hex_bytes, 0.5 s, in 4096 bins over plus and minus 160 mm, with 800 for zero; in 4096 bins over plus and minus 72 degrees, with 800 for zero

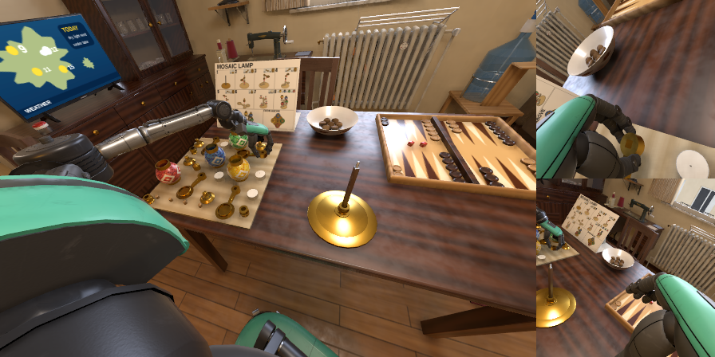R 434 129 133, -36 92 13, -12 -19 98, 96, tips 15 -12 123, 21 106 124, 4 106 125, -13 107 122, -28 104 102. L -67 405 528, 0 100 0, -86 0 -52, 20, tips 16 -28 124, 24 -64 125, 6 -62 125, -10 -43 56, -22 -42 51. Base. Head 35 37. Camera 476, -8 72 69, 99 11 0

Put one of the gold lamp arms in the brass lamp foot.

80080080080080080000080080080080080080080080080080080080080080080080C7FF6798018017F8F20800800800800800800800800800800800800800800800800800800800800
